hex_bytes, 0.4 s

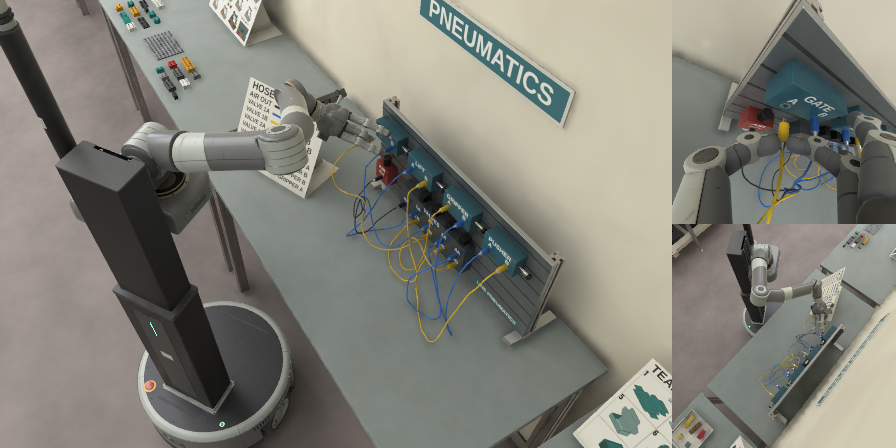R 64 1239 1382, 79 61 -1, 43 -58 -69, 6, tips 0 -16 159, 30 91 178, 0 13 161, -30 91 178. Base. Camera 1515, -2 76 64, 100 2 0

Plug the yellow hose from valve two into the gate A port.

82D80C82F80F8107EDFFF8007F380D8008467E280081981B8008487E4800800800
